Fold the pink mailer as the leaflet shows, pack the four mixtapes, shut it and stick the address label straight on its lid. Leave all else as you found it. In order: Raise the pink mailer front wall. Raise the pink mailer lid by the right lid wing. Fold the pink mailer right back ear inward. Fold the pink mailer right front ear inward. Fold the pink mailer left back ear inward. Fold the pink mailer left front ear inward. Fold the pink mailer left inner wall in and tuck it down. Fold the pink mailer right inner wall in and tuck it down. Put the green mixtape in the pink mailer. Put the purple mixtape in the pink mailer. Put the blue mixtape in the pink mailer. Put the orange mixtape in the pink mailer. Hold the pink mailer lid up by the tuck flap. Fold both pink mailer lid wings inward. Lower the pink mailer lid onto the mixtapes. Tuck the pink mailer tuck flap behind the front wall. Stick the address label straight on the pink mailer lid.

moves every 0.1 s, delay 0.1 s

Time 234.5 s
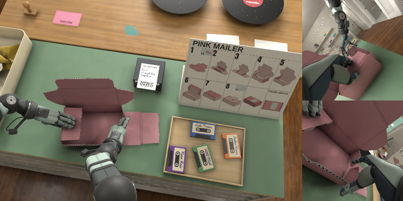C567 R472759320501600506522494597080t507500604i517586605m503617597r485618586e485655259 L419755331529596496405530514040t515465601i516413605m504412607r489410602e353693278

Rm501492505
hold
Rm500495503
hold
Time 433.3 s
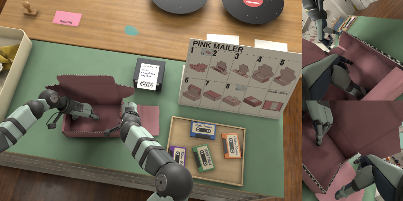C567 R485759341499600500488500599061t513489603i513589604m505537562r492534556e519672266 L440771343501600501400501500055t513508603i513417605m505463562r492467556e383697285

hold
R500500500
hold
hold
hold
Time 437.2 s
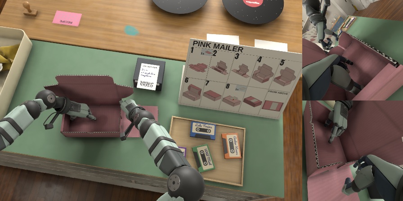C567 R482761344495600506443493582021t513517591i513565592m505537562r492534556e526678266 L437770342501600501400501500055t513509603i513419606m505463562r492467556e381696285

R504502499503484503500t500501500i500497500m500500501r500500499 L493502498
R507502498502484503500t500503499i500496499m501500500 L492502498t499501500i500505501
R510501497502484504500t501509497i501492497m500500498r500500499 L491502499
R512501496503484504500t500498500i500501500m500500501r500500501 L491502499
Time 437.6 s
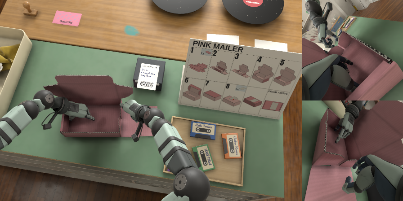C567 R485762343489599507426487566014t514521590i514558590m506537562r492534554e530683266 L435770342501600500400501500056t512510604i513419606m505463562r492467556e379695285

R513502497503484504500m500500501 L492503499t500501500
R514503497502484503500 L492503498i501504501
R514503497502484503500 L492503498t501502499
R513503496503484504500 L491502497i501503500
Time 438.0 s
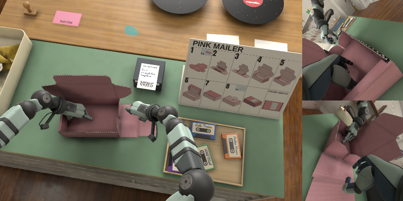C567 R491763342482598508413480546018t514518590i514561591m506537563r492534555e533689266 L433770342501600501400501500055t512509604i513419606m505463562r492467556e378695285

R512504496503484504500 L491502497t501503499
R512505497502484505500 L492502498t500504499i500502500
R511508498502485506500 L492503498t500504499
R511512498501486506500 L491504498
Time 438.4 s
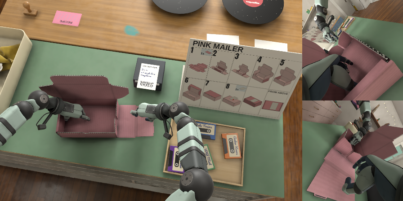C567 R496765341473596506407472523019t514517590i514561591m506537563r492534555e534699269 L430770342501600501400501500055t513509604i513419606m505463562r492467556e376694284

R509512498501488506500 L492505499
R506510498501491505500 L494506499t500504498
R502506498 Lt500505498i501503501
R500502499500498501500
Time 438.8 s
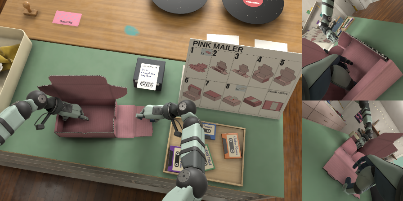C567 R499770340466594503407466511019t514517590i514561591m506537563r492534555e533711271 L429770342501600501400501500055t513509603i513419606m505463562r492467556e376694284

R499499499500499500500 Lt500506498
Li500504501
hold
Lt500505498
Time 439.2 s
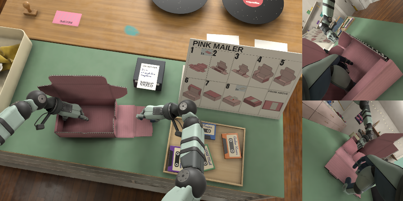C567 R499770340466594503407465510019t514517590i514561591m506537563r492534555e533711271 L429770342502600501400502500055t513509603i513419606m505463562r492467556e376694284

Li500503500
R498499500 Lt501505498i500502500
Lt500504498
R497499499
Lt498503499
R499499499 Lt497503499
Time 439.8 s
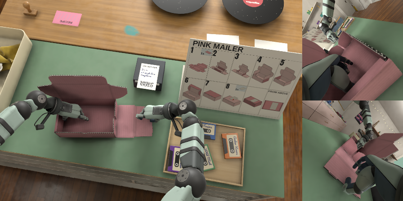C567 R499769340466594503407465510019t514517590i514561591m506537563r492534555e532711271 L429770342502600501400502500054t513508603i513418605m505463562r492467556e375694284

Lt501503499
Lt500503499
Lt503503499i501504501
Lt499502499
Lt502503499
Lt498502499i500505501
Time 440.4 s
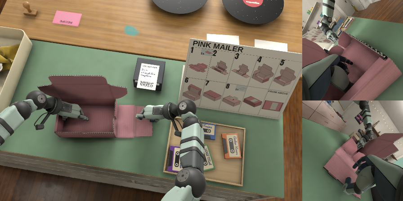C567 R499769340466594503407465510019t514517590i514561591m506537563r492534555e532711271 L429771342502600501400502500054t513507602i513418605m505463562r492467556e375694284

Lt502501499
Lt499500500
Lt503500500
Li500506501
Lt502500500
Lt499499500
Lt502500500
hold
Lt499499500i500507501
Lt502500500
Lt501500500
Lt499499500
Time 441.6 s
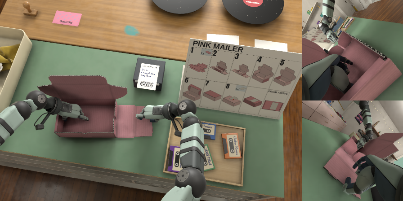C567 R499769340466594503407465510019t514517590i514561591m506537563r492534555e532711271 L429771342502600501400502501053t514507602i513418605m505463562r492467556e375694284

Lt502500500i500508501
Lt501500500
Lt499499500
Lt502500500
Lt501500500
Lt499499500i501507502
Lt502500500
R501500499500500499500 Lt501500500
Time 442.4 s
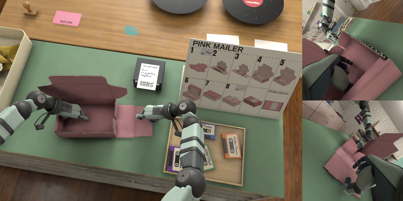C567 R499769340466594503407465510019t514517590i514561591m506537563r492534555e532711271 L429770342502600501400502501053t515506602i513418606m505463562r492467556e375694284

R506502500500500497500 Lt498500500
R508505500500499496500 Lt501500500
R505509499499499495500
R499510498499499496500 Lt498500500i500506501
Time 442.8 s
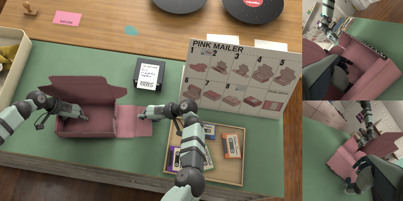C567 R502771341469595503405469509019t514517590i514561591m506537563r492534555e531712272 L429770342502600501400502500053t515506602i513418606m505463562r492467556e375694284

R494508499500499498500 Lt501500500
R491508499500499499500 Li500505501
R488508499t500501500 Lt499500500
R486508498499499501500 Lt502500500i501504501
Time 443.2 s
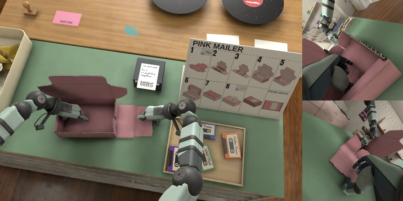C567 R501773341473596503404473508020t514517590i514561591m506537563r492534555e530711273 L429770342502600501400502500053t515506603i512418606m505463562r492467556e376695285

R486508497t500502501 Lt499502501
R487508497 Lt498504501i501501500
Lt499504500i501498499
Rt501503501 Lt499502500i501496499
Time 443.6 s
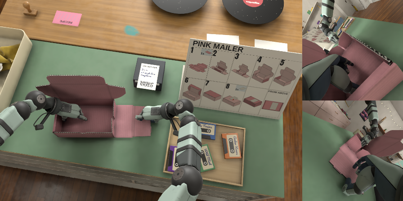C567 R499773341474596503404473508020t513516590i514561591m506537563r492534555e530710273 L429770342502600501400502500053t513509603i513424607m505463562r492467556e375695284

Li501495499
Rt502504501 Li501494499
Rt502505501
R492506497
R492502497t502506501
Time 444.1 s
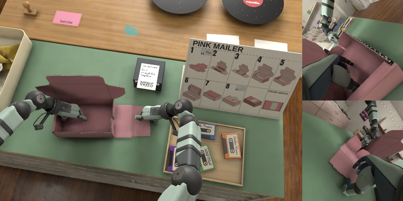C567 R499773341474596503404474508021t513515590i514561591m506537563r492534555e530710273 L428770342502600501400502500055t513510603i513422606m505463562r492467556e375695284

R491498498
R490494498t503508500
R491494498t503509499 Li500495499
R493496498t502511497 Li500495499
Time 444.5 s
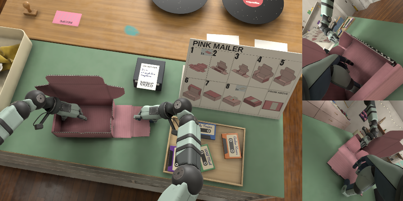C567 R497771340473596502404473508023t514513593i514561591m506537563r492534555e530708273 L428770342502600501400502500056t513511603i514422606m505463562r492467556e375694284

hold
Rt501512496
hold
hold
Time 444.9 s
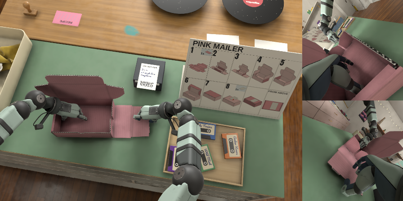C567 R497771340473596502404472508022t514514591i514561591m506537563r492534555e530708273 L428770342502600501400502500056t513511603i514421606m505463562r492467556e375694284

Li500497500
hold
Rt500501500
Rt499495501
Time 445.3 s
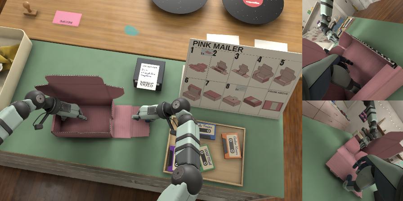C567 R496771340472596502404472508012t515524589i514561591m506537563r492534555e530708273 L428770342502600501400502500056t513510603i513420606m505463562r492467556e375694284

hold
Rt499496501
hold
Li500498499
hold
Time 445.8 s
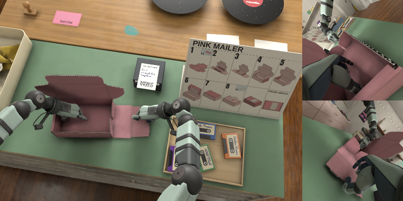C567 R496771340472596502404472508018t514518590i514561591m506537563r492534555e530708273 L428770342502600501400502500056t513510603i513421606m505463562r492467556e375694284

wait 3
Li500499500
Lt499500500
Li500500501
Li500500501
Li500501501
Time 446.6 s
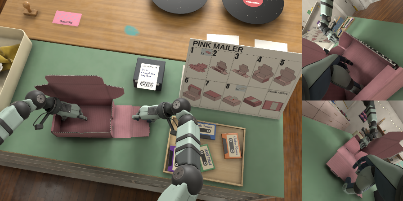C567 R496771340472596502404472508018t514518591i514561591m506537563r492534555e530708273 L428770342502600501400502500056t512511603i513421606m505463562r492467556e375694284

hold
Lt501500500i500499499
hold
Li500498499
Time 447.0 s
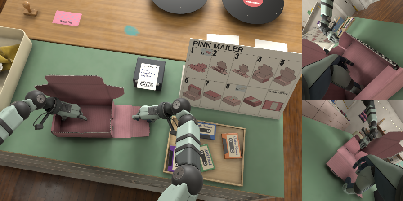C567 R496771340472596502404472508018t514518591i514561591m506537563r492534555e530708273 L428770342502600501400502500056t512511603i513421606m505463562r492467556e375694284

Li500498500
hold
R499496499 L499507498t500499500
R500493499 L500508498
R499488498500501501500 L500509497
R497484498500501502500 L500510497
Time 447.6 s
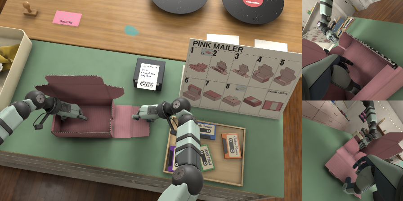C567 R496769340472596502404472508018t514518591i514561591m506537563r492534555e531706272 L428770342502600501400502500056t512511603i513421606m505463562r492467556e375694284

R494480499500500503500
R492478500500500503500 Li501499500
R491478500500500503500
R490478500500500503500 Lt501499500
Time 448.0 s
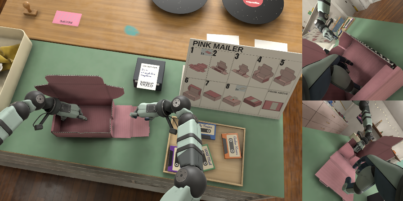C567 R493760340468595502406468508018t514518591i514561591m506537563r492534555e532701271 L428770342503600501400503500056t512511603i513421606m505463562r492467556e375695284

R489481500500500503500
R490486500501500503500
R493493499 Lt501498500i501499500
Li501499500
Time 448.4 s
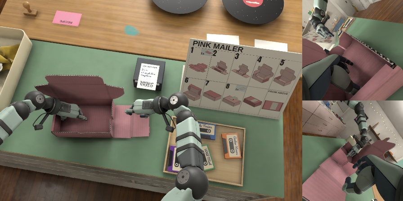C567 R489753340464593503407464508018t514518591i514561591m506537563r492534555e532699270 L428770342503600501400503500056t513510603i513420606m505463562r492467556e375695284

Lt502497501
R500500500 Lt501496501
Lt502495502
Lt501497501
Lt501497500
hold
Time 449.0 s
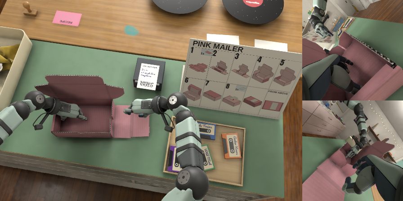C567 R488752340464593503407464508018t514518591i514561591m506537563r492534555e532698270 L428770342502600501400502500054t514508603i513420606m505463562r492467556e375695284

hold
hold
hold
hold
hold
Lt500498500
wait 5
Lt501498500
hold
Lt502499500
hold
Lt503499501
hold
Li500499500
hold
Lt502499500
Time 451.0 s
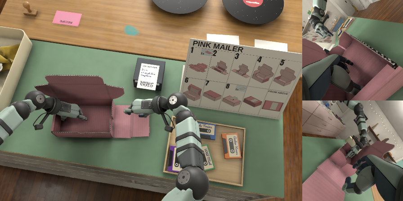C567 R488752340464593503407464508018t514518591i514561591m506537563r492534555e532698270 L428770342502600501400502500052t514507603i513421606m505463562r492467556e375694284

R502502500499500499500 Lt503499500
R507508501499500497500
R512516501500500495500 Lt502499500
R516523501500500492500
R517527501499500490500 Li500498499
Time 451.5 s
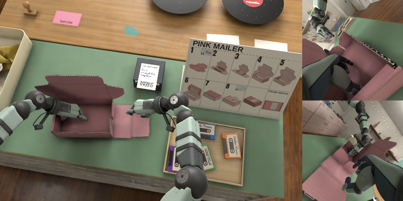C567 R492757340469595503405469508018t514518591i514561591m506537563r492534555e531700271 L428770342502600501400502500052t514507603i513421606m505463562r492467556e375694284

R514529500499500490500
R510527499499500491500 Lt502500499
R508523499499500491500 Lt504500500i500498500
R505519499500500492500
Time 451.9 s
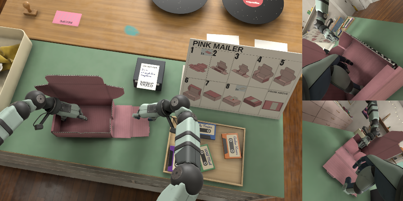C567 R498769340483598501402483508018t514518591i514561591m506537563r492534555e528702274 L428770342502600501400502500053t515507603i513420605m505463562r492467556e375694284

R502514499500500495500 Lt501500500i500499500
R500509500 Lt503500500i500499500
R498505500500500499500
R496503500 Lt502499500i501500500
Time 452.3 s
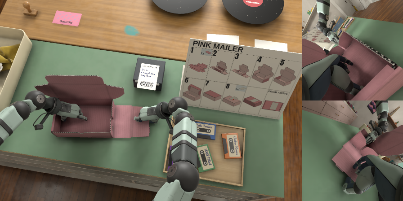C567 R499774340489599501401489508018t514518590i514561591m506537563r492534555e526702275 L428770342502600501400502500053t515507603i513421606m505463562r492467556e375694284

R495503500 Lt503499500
R495502500
R495503499t500499501 Lt501499500i501500501
R495503499 Lt503499500i501501501
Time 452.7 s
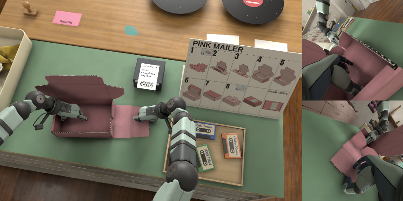C567 R498774340490599501401490509019t514518590i514561591m506537563r492534555e526702275 L428770342502600501400502500053t516507603i513421605m505463562r492467556e375695284

R494504499 Lt501499500
Lt502500500
Lt500499500
Rt500501501 Lt501499500i501499500
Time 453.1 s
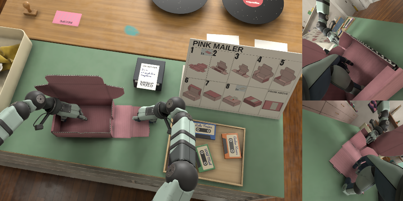C567 R498774340490600501401490509020t514516591i514561591m506537563r492534555e525701275 L428770342503600501400503500052t517507602i513421606m505463562r492467556e375695284

Lt500499500
Rt500502501 Lt502500501
Lt500500501i501498500
Lt501500500
Rt500503500 Lt500499500
Rt500504500 Li502497499
Li502496499
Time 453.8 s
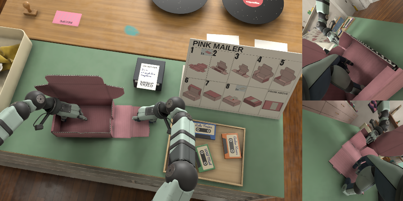C567 R498774340490600501401490509020t514516590i514561591m506537563r492534555e525701275 L428770342502600501400502500052t517507603i513421606m505463562r492467556e375695284

hold
Rt500505500
hold
hold
Rt500506500
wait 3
R495504499t500507500 Li501497500
hold
hold
Rt500508500
hold
hold
Li502496499
Rt501509500
Li502495499
Li501495499
hold
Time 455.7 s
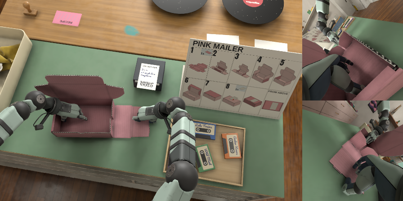C567 R498774340490600501401490509020t514517591i514561591m506537563r492534555e525701275 L428770342502600501400502500052t517506603i513420606m505463562r492467556e375695284

R494504499
R493504499
R492503499 Li501497500
R492503498
R492503498t501509499
R492503499
hold
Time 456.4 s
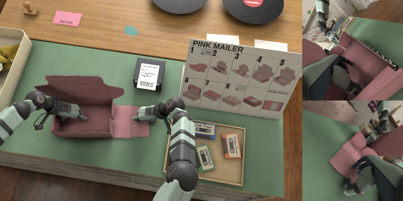C567 R497773340490599501401490509021t513515591i514561591m506537563r492534555e525701275 L428770342502600501400502500052t517507603i513420606m505463562r492467556e375695284

Li501496499
hold
Rt502510499
hold
Li501496499
hold
hold
hold
Rt502510499 Li501497500
hold
Li501498500
hold
hold
hold
Li501498500
hold
hold
Rt503510499
hold
hold
hold
R493503498
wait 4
R494502498 L499511498
R494500498499500502500 L499512498
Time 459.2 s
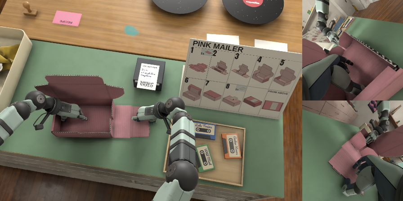C567 R497773340490599501401490509022t513515591i514561591m506537563r492534555e525701275 L428770342502600501400502500052t517507603i513420606m505463562r492467556e375695284

R495499499500500503500t503511499 L498513498
R495497499500499504500 L498514498i500497499
R495496498500499505500
R495496498500500507500
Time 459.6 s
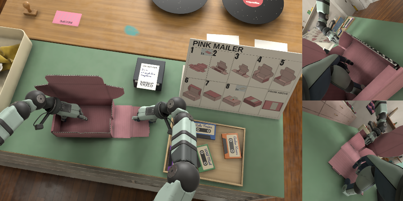C567 R497772340485599501401485509022t513515592i514561591m506537563r492534555e527702274 L428770342502600501400502500052t518507603i514420606m505463562r492467556e375695284

R495497499500500507500t503510498 Lt499500500
R495496499500500507500 Li499498500
R495496500501499507500 Li499499500
R495496500501499507500
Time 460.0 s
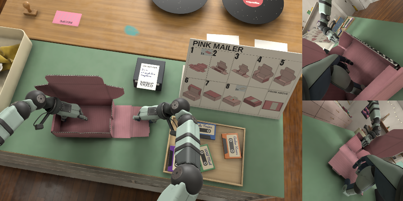C567 R497771340476597502403476509022t513514592i514561591m506537563r492534555e530706273 L428770342502600501400502500052t518507603i514420606m505463562r492467556e375695284

R495497500500499507500t503510497 Li499499500
R494498500500500507500 Li499499500
R494498499500500507500 Li499500500
R494498499501499508500
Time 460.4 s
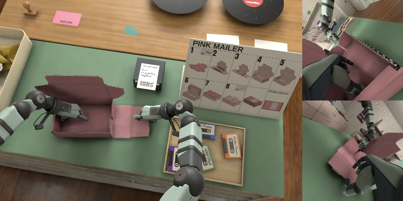C567 R497770340467594503406467509022t514514592i514561591m506537563r492534555e531711272 L428770342502600501400502500053t518507603i513421606m505463562r492467556e375695285

R494498499501499508500
R494498500500499507500
R494498499500499506500
R494499499500500504500 Li499500500
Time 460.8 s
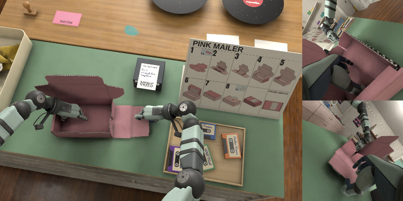C567 R497769340458591503410458508022t514514591i514561591m506537563r492534555e532716271 L429770342502600501400502501053t518508603i513421606m505463562r492467556e375695285

R494500499500500503500
Rt503510499
hold
hold
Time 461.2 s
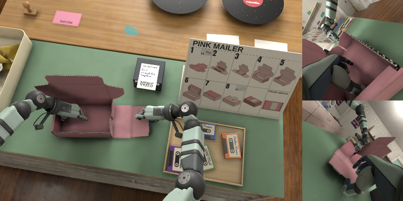C567 R498768340456590504410456508022t513514591i514561591m506537563r492534555e533716271 L429770342502600501400502501053t518508603i513421606m505463562r492467556e375695285

Li499501501
hold
Li499501500
hold
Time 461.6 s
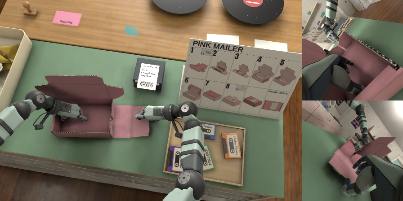C567 R498768340456590504410456508022t513514591i514561591m506537563r492534555e533716271 L428770342502600501400502501052t518507603i513421607m505463562r492467556e375695285

Li499499499
hold
Li499499500
hold
hold
Rt504510499
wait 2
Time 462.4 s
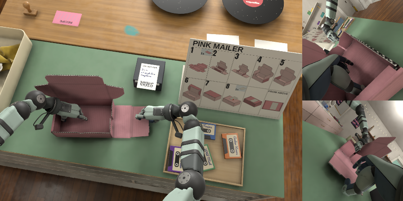C567 R498768340456590504410456508022t514514592i514561591m506537563r492534555e533716271 L428770342502600501400502501053t518507603i513421606m505463562r492467556e375695285

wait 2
Li499498500
hold
Li499498499
Li499497499
Li499496499
Li499496499
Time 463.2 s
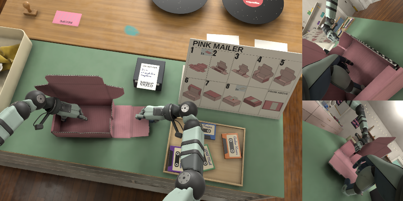C567 R498768340456590504410456508022t514514592i514561591m506537563r492534555e533716271 L428770342502600501400502501052t518507603i513421606m505463562r492467556e375695285

Rt504510499
hold
Li499496499
L498514498
R493500499500499502500
R494499499500500504500
R494498499500501506500
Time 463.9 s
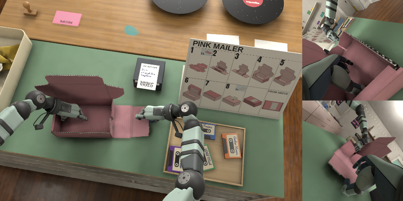C567 R497768340455589504411455508022t514514592i514561591m506537563r492534555e533717271 L428770342502600501400502501053t517507603i513420606m505463562r492467556e375695285

R493498499500501508500
R493497499501501510500
R493497499501501510500
R492496499500501508500
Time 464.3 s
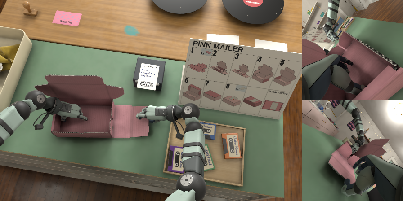C567 R498766340446584507417445510022t514514592i514561591m506537563r492534555e534722269 L428770342502600501400502501053t517507603i513420606m505463562r492467556e375695284

R491495499500500506500
R490495499500499504500
R490494499500499504500
R490494499t505509500
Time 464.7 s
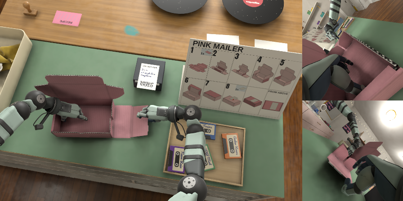C567 R497764340440580508421440510020t514516591i514561591m506537563r492534555e535723268 L428770342502600501400502500053t517507603i513420606m505463562r492467556e375695285

R490494499
R489495499
R490496499t504504501
R491497498t503501501 Li499497499
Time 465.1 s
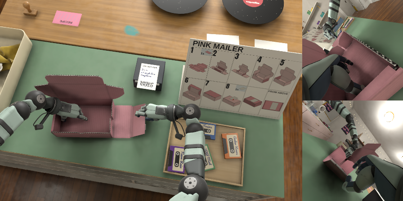C567 R495760340439579508422439510014t515522589i514561591m506537563r492534555e536721268 L428770342502600501400502500053t517507603i513420606m505463562r492467556e375695284

R493498499t503499501
Rt502498502
Rt501497502
R496501499 Li499498500
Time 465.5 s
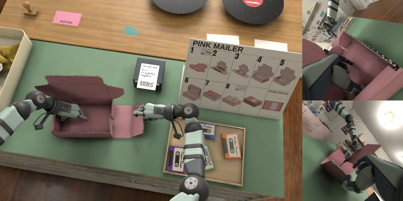C567 R494759340439579508422439510015t516521589i514561591m506537563r492534555e536720268 L428770342502600501400502500053t517507603i513420605m505463562r492467556e375695285

Rt500497502 Li499499500
hold
R496502500t500497502
Li500499500
